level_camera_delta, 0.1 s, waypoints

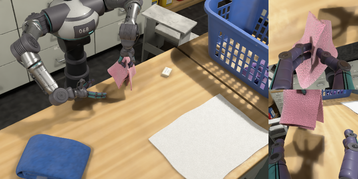R -95 981 976, 82 21 53, 54 0 -84, 83, tips 0 -50 96, 8 49 97, -8 49 97. L 19 934 1067, 0 100 0, -97 0 -25, 3, tips 0 8 94, 8 -6 95, -8 -6 95. Camera 1076, 4 71 70, 100 -5 0

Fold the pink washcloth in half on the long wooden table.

R513503508499500501500t500499499i500500500m500500500 L506495499500536500497t500480487i500515492m500514492
